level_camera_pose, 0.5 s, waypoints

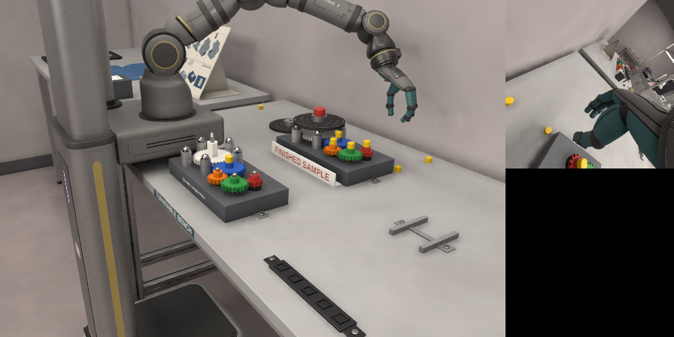R 348 307 1040, 0 100 0, 46 0 -89, 37, tips 13 15 104, 18 64 105, 3 65 105. Base. Camera 457, 0 40 92, 100 0 0
R587577510500600500546500411037t500500500i500500500m500500500 B500500500

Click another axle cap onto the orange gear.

Rm500499500 B517500500
